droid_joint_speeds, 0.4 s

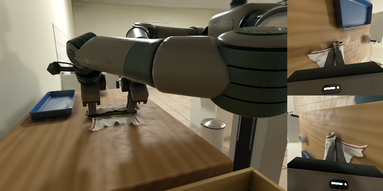R joints 92 -23 -105 67 -91 115 -103, 527 125 34, 12 -63 -76, -15 75 -65, 9. L joints 71 47 -70 96 100 -63 -126, 662 151 44, 13 -63 -77, 15 -75 64, 9. Torso joints 670. Base. Camera 539 742 235, -10 -96 -24, -99 11 -2

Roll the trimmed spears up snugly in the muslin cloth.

[0.00, 0.00, 0.00, 0.01, 0.00, 0.00, 0.00, 0.93, 0.00, 0.00, 0.00, 0.00, 0.00, 0.00, 0.00, 0.93, 0.000, 0.000, 0.000, 0.000]
